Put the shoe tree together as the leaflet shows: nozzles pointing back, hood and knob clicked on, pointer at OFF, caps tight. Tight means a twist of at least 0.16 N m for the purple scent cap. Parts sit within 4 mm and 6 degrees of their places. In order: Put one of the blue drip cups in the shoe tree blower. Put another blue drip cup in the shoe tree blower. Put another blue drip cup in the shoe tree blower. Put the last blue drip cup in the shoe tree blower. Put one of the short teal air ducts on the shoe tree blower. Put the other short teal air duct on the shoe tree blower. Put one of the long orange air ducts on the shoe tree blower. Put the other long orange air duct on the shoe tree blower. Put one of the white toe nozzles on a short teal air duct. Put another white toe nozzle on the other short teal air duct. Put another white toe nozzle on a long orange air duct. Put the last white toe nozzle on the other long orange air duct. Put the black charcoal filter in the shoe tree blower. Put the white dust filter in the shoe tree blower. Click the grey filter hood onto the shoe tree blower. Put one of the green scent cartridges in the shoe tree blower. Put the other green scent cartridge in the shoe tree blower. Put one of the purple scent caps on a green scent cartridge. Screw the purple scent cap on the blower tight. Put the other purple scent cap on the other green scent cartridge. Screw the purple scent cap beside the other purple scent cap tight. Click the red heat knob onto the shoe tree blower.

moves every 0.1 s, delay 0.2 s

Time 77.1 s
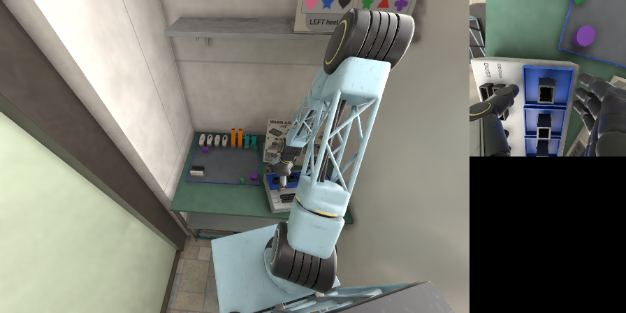C551 R563712380495600501487499599111t500431676i530566678m500566678r470566678e568532345

hold
R499491501t500503500i500498500m500498500r500498500
R497481503t500507500i500494500m500494500r500494500
R490471512500501500500t500510500i500491500m500491500r500491500
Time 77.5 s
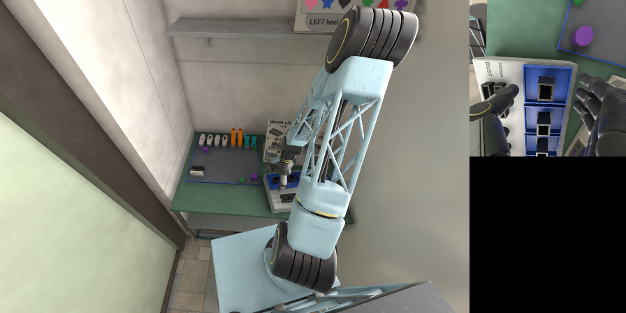C551 R563712380495600500487499599111t500431676i530566678m500566678r470566678e567531344

R481469522t500510500i500489500m500489500r500489500
R469477536500502500500t500508500i500489500m500489500r500489500
R462490544500503499500t500506500i500489500m500489500r500489500
R461499549501504499500t500505500i500489500m500489500r500489500
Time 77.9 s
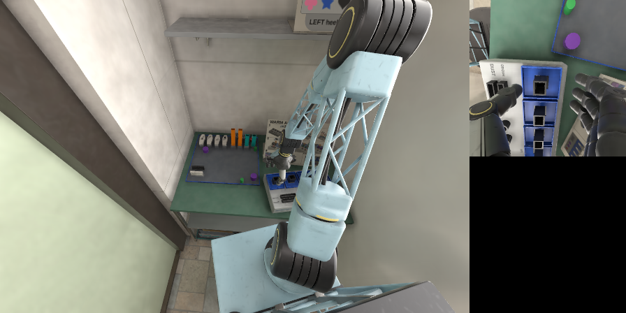C551 R558700386495600501488499599091t500441676i530556678m500556678r470556678e561526338

R464501551501504499500t500507500i500489500m500489500r500489500
R469501553501504499500t500508500i500489500m500488500r500488500
R471501557501504499500t500510500i500488500m500488500r500488500
R477499561502504499500t500511500i500488500m500488500r500488500
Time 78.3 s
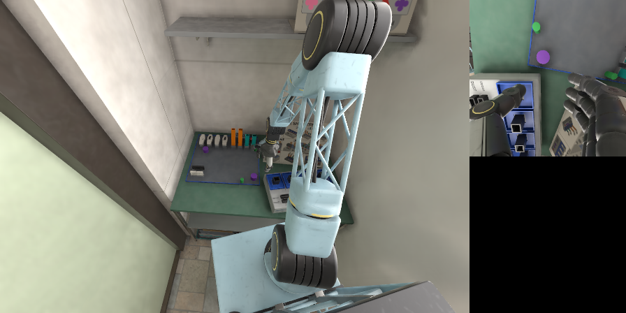C551 R543699406496600501493499600072t500447676i530543678m500542678r470542678e549531348

R484495563502504499500t500512500i500494500m500495500r500495500
R493491563502504499500t500512500i500495500m500495500r500495500
R498490563501504499500t500512500i500496500m500497500r500497500
R503490563501504499500t500502499i500497499m500496499r500496499
